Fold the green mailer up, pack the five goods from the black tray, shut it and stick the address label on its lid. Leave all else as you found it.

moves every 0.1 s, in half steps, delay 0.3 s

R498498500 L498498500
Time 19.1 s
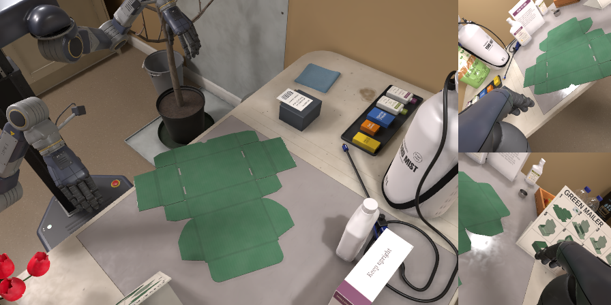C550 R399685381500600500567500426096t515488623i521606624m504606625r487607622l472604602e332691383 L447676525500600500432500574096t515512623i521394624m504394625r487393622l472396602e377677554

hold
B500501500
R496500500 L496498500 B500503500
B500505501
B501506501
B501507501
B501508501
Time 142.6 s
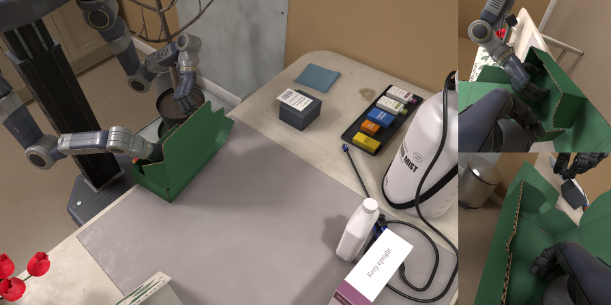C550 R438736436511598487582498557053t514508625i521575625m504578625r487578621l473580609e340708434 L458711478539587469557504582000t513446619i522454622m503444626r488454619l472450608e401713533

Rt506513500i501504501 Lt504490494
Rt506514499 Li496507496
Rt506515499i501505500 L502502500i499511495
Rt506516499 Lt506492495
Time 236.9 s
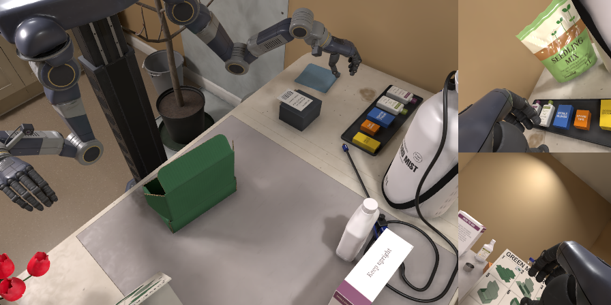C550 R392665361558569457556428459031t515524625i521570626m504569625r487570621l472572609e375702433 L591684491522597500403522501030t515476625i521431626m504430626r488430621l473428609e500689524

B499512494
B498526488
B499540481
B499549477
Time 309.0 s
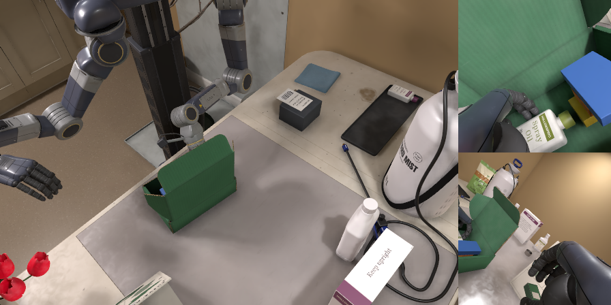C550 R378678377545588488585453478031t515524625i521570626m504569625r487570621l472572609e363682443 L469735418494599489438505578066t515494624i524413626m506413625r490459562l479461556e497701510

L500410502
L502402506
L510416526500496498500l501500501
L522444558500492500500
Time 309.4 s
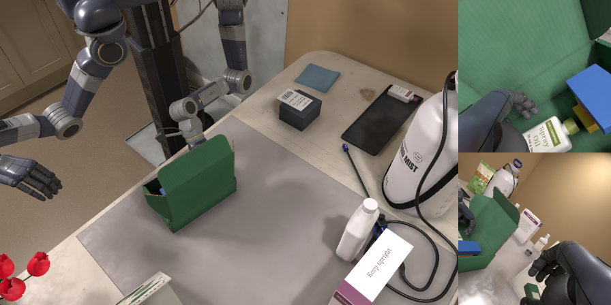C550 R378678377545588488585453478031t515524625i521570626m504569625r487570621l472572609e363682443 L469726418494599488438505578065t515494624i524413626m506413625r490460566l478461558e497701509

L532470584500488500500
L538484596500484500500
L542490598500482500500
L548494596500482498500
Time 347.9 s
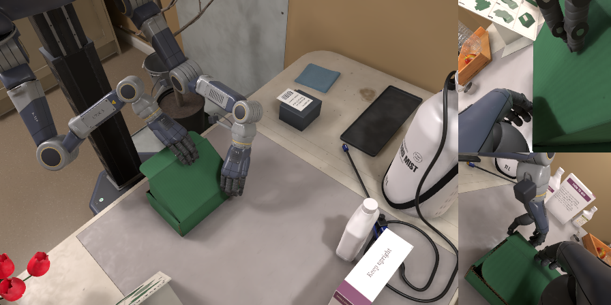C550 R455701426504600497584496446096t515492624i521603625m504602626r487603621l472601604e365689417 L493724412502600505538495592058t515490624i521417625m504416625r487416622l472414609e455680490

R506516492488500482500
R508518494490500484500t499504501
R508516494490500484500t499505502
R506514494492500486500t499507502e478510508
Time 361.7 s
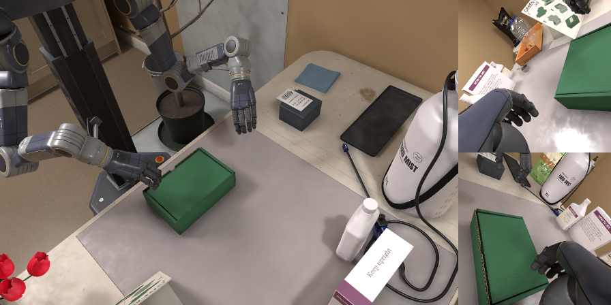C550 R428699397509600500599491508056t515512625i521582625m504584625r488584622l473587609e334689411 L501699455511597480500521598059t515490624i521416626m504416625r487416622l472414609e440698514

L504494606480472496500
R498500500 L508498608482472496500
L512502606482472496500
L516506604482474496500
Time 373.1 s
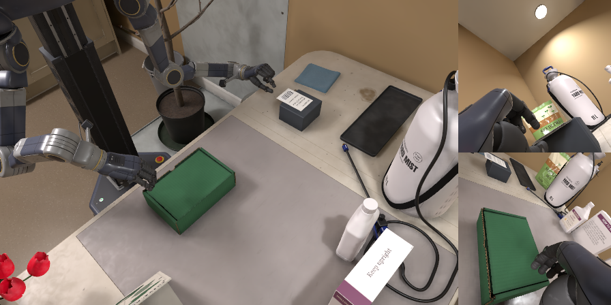C550 R427699396509600501599491512059t515510625i521584625m504584625r488584622l473587609e334689411 L530720521570534437475594523012t515473624i516435625m506456574r490460566l479461559e431701524

L516502488
L532504474
L536504470
L530502474
L526498476
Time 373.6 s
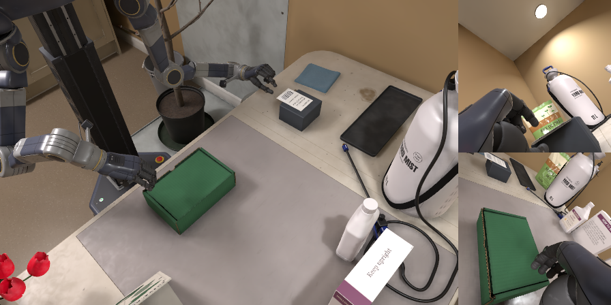C550 R427699396509600501599491512059t515510625i521584625m504584625r488584622l473587609e334689411 L532721520570534437475594523016t515475624i515432625m506456574r490460566l479461560e432701524

L522496478
L514498486
hold
hold
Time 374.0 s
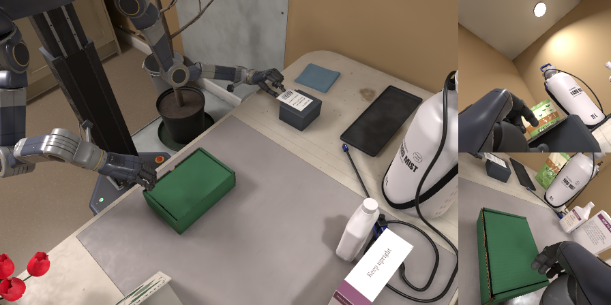C550 R427699396509600501599491512059t515510625i521584625m504584625r488584622l473587609e334689411 L539722513570534437475594523016t515475624i515432625m506456574r490460566l479461560e438700523

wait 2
Lt500497500i500503500
Lt500496500i500504500
hold
Lt500497500i500504500
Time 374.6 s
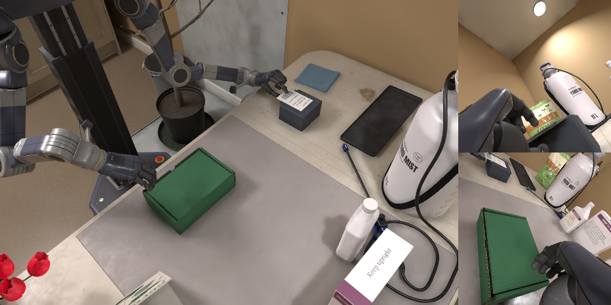C550 R427699396509600501599491512059t515510625i521584625m504584625r488584622l473587609e334689411 L541722511570534437475594523016t515475624i515432625m506456574r490460566l479461560e439699523

Lt500497500i500504500
Li500504500
Lt499497500i500504500
Lt499497500i500504500
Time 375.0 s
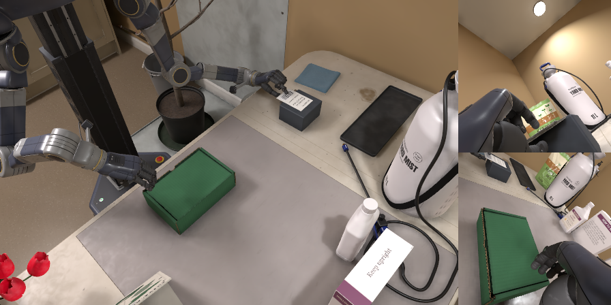C550 R427699396509600501599491512059t515510625i521584625m504584625r488584622l473587609e334689411 L541722511570534437475594523009t515471624i516437625m506456574r490460566l479461560e439699523

Lt500497500i501504500
Lt500497500i500505500
Lt500497500i500505500
Lt500497500i500505500
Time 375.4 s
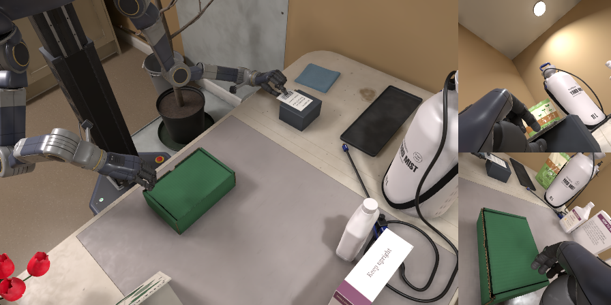C550 R427699396509600501599491512059t515510625i521584625m504584625r488584622l473587609e334689411 L541722511570534437475594523003t515467624i516441625m506456574r490460566l479461560e439699523

Lt500497501i500499500
Lt500497500
Lt500496500
Lt500495500
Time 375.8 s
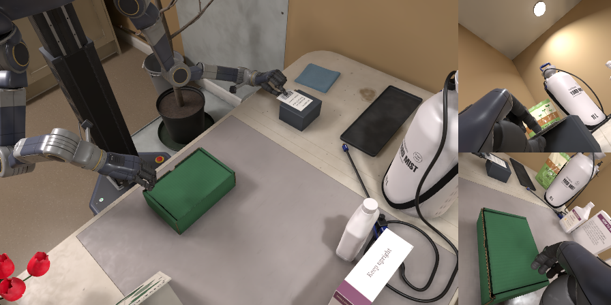C550 R427699396509600501599491512059t515510625i521584625m504584625r488584622l473587609e334689411 L541721511570534437475594523000t515464624i516445626m506456574r490460566l479461560e439699523

hold
Lt500499499i500504499
Lt501493497i502511497m500500498r500500498l500500499
L498494502t501486493i503518493m500500497r500500497l500500497
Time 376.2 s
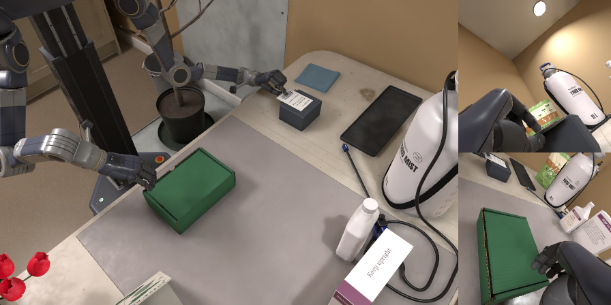C550 R427699396509600501599491512059t515510625i521584625m504584625r488584622l473587609e334689411 L541722511570534437475594523000t515459625i516443626m506456574r490460566l479461560e439699523

L496480504504500504500t502481492i504521491m500500497l501500497
L490464510508500510500m500500497r500500497
L476450522510500512500m500500497r500500497l501499497
L462440530510500512500m500500497
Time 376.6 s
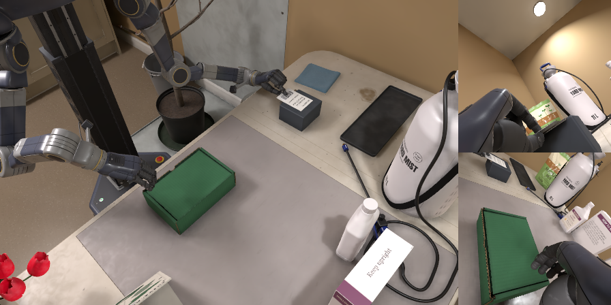C550 R427699396509600501599491511059t515510625i521584625m504584625r488584622l473587609e334689411 L541721511570535437474594523000t515457623i516446625m506456572r490460564l479461558e439699522

L462440530512500514500m500500497r500500497
L466442530514500516500m500500497r500500497l500500498
L468440530518500518500
L468438528520502522500m500500497r500499497l500500498
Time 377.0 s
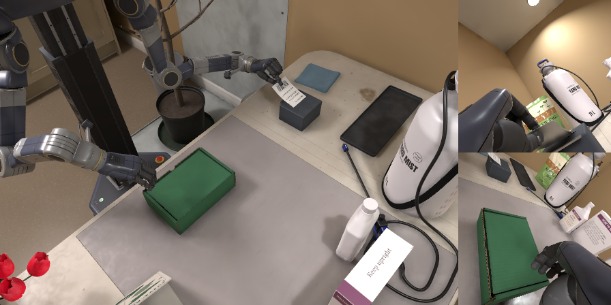C550 R427699396509600501599491512059t515510625i521584625m504584625r488584622l473587609e334689411 L536710516566546440466589531000t515456623i516447625m506456569r490460561l479460555e430702523

L470442526522500526500
L474446526524500526500
L474446526524500526500m500499498r499499499l500499499
L476450524522500526500
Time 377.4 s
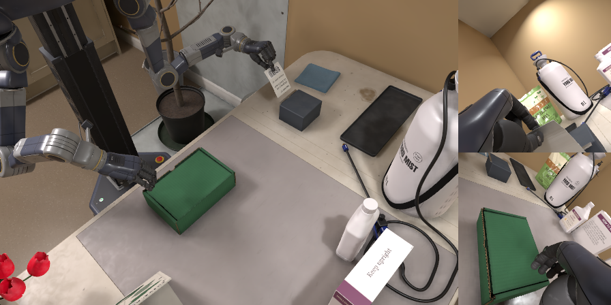C550 R427699396509600501599491512059t515510625i521584625m504584625r488584622l473587609e334689411 L528698523557564448453577543000t515456623i516447625m507456565r490460558l479460552e426702524

L484470514514500516500
L494490506504500506500r500498499l500499499
L498498502
hold
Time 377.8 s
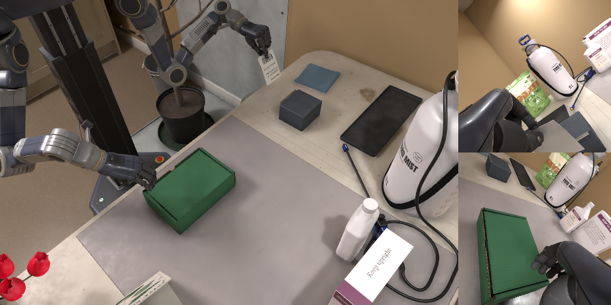C550 R427699396509600501599491512059t515510625i521584625m504584625r488584622l473587609e334689411 L523688528544581461440558554000t515456623i516447625m507455563r490459557l478459551e435701525

L494498494
L476498462500502500500
L458498426502502502500
L452498408
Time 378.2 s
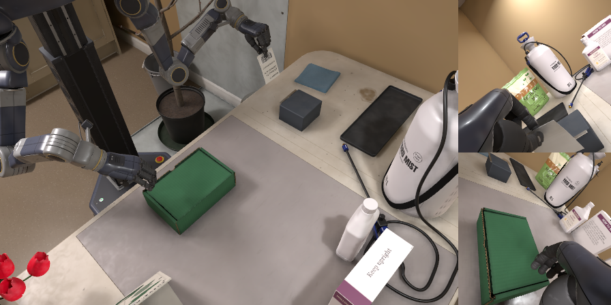C550 R427699396509600501599491512059t515510625i521584625m504584625r488584622l473587609e334689411 L523688529542582462439557555000t515456623i516447625m507455563r490457556l478458551e436700525

L454502404502500502500
L454500406
L450496406500502502500
L450496406502502502500
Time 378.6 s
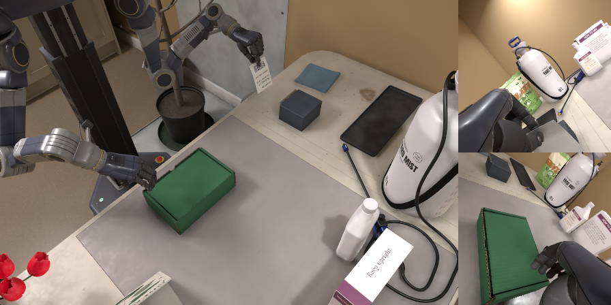C550 R427699396509600501599491512059t515510625i521584625m504584625r488584622l473587609e334689411 L514688512541583463438556556000t515457623i516447625m507455563r490457556l478458551e424703524

L450496406
L450494406
L450494406500500502500
L452494408502502502500t504483493
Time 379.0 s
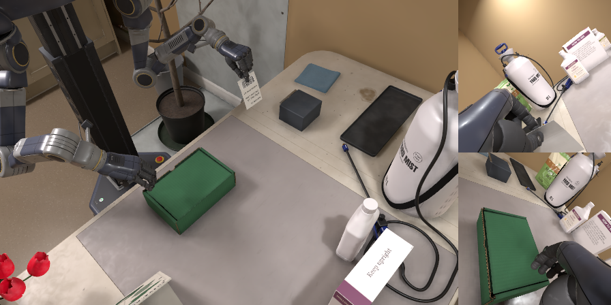C550 R427699396509600501599491512059t515510625i521584625m504584625r488584622l473587609e334689411 L504687491539585464438553557000t515457623i516447625m507455563r490457556l478458551e408703528

L454494412502502502500
L454496412
R500500500498498500500 L454500410
R510506494498488506500 L454504412498500498500
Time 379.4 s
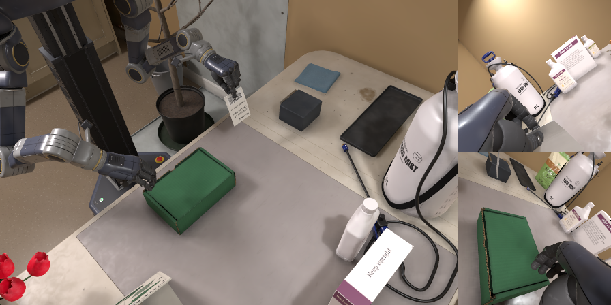C550 R427699396509600501599491512059t515510625i521584625m504584625r488584622l473587609e334689411 L493686470538585464438552558000t515457623i516447625m507455563r490457556l478458551e403702534

R520510486498478512500 L454506414496500496500
R522514480498472512500 L452508418492500492500
R520516480498472512500 L450508422490500490500
R518512482498472512500 L446508426490500490500
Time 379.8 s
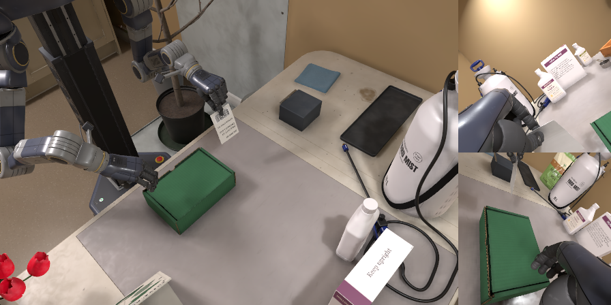C550 R428700395506600501598494518059t515510625i521584625m504584625r488584622l473587609e335687409 L483687450538585464438553558000t515457623i516447625m507455563r490457556l478458551e408702535

R520510484498472512500e538458462 L446508426488500488500
R522510484498472512500 L448510424486500486500
R522510484498474512500 L450510422486500486500
R514506492498484506500 L448508422486500486500
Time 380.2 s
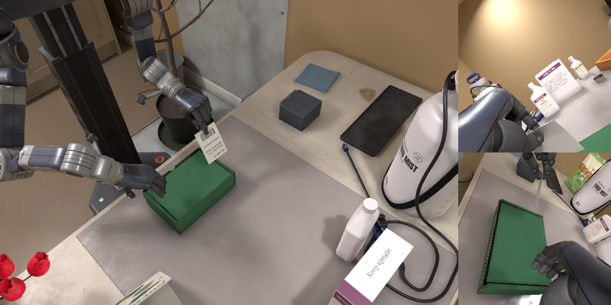C550 R432703390496600500592504539059t515510625i521584625m504584625r488584622l473587609e342679399 L472689432544579458442561554000t515457623i516447625m507455563r490457556l478458551e412703534

L448506428486500486500
L466500456
L488498488496500498500
hold
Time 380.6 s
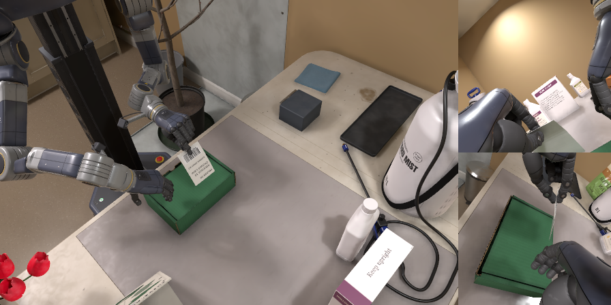C550 R436705387489599498585511552059t515510625i521584625m504584625r488584622l473587609e351672394 L461691414552570451449572548000t515457623i516447625m507455563r490457556l478458551e419703528

hold
hold
hold
hold
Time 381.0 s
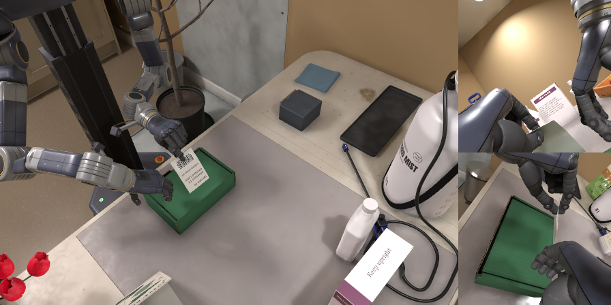C550 R436705387489599497585510552059t515510625i521584625m504584625r488584622l473587609e350672394 L458691411554567449451574545000t515457623i516447625m507455563r490457556l478458551e421703524

L502500504
hold
hold
hold
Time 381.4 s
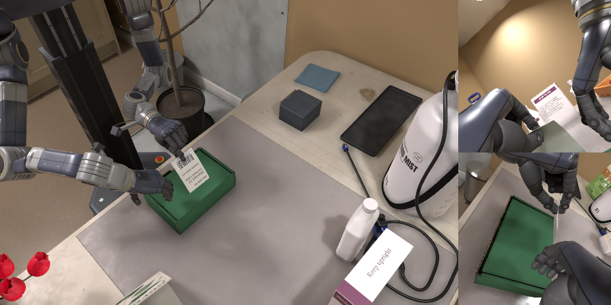C550 R436705387489599498585510552059t515510625i521584625m504584625r488584622l473587609e350672394 L458691411554567449451574546000t515457623i516447625m507455563r490457556l478458551e421703524

L496520504498500496500
L492542508494500492500
L488546512492500492500
L486540514492500492500
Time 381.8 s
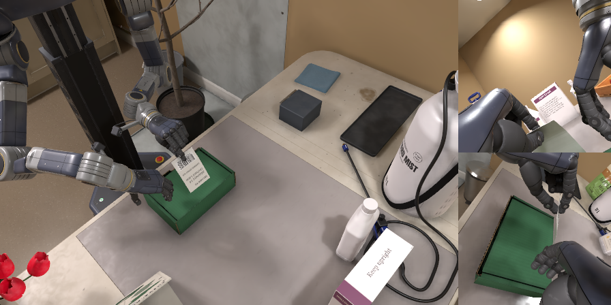C550 R436705387489599498585510552059t515510625i521584625m504584625r488584622l473587609e350672394 L458691411554566449451575545000t515457623i516447625m507455563r490457556l478458551e421703524

L484536516494500494500
L482532516494502494500
L482528516494500494500i504519491
R502500502 L482528516496500496500
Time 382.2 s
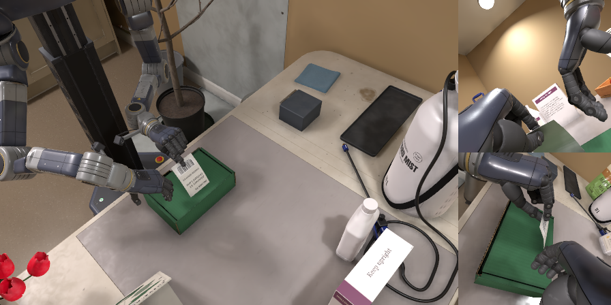C550 R436705387489599497585510552059t515510625i521584625m504584625r488584622l473587609e350672394 L456701413558560445456580541000t515457623i516447625m507455563r490457556l478458551e418703530

R518506512 L484528514498500498500
R536512524 L488532512
R548520536 L492530510
R552524544 L492528508502500502500
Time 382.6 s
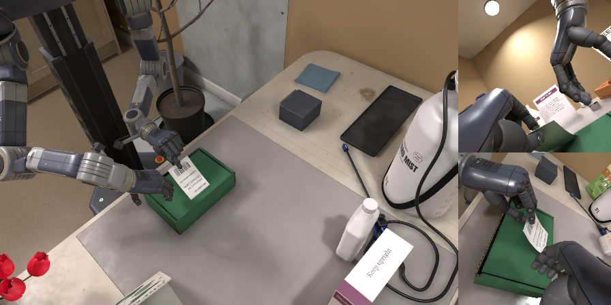C550 R436705387489599498585510552059t515510625i521584625m504584625r488584622l473587609e351672394 L452707416560557443459583539000t516457623i516447625m507455563r490457556l478458551e415703534

R556528550 L494526508506500506500
R554530548 L496522506508500508500
R536530534e528498510 L498512504506500506500
R516528518
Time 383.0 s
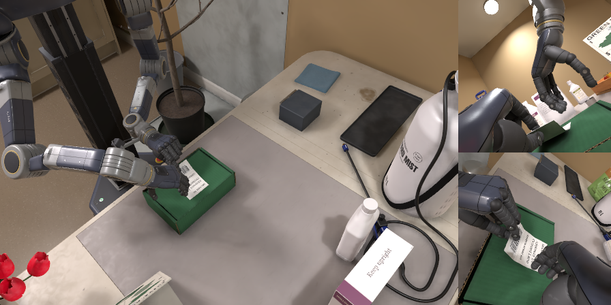C550 R447710395489599498585511552059t515510625i521584625m504584625r488584622l473587609e358672396 L450714418559558444458582540000t516457623i516447625m507455563r490457556l478458551e415703536

R506526508
R502524508
R500518504 L498498500
hold
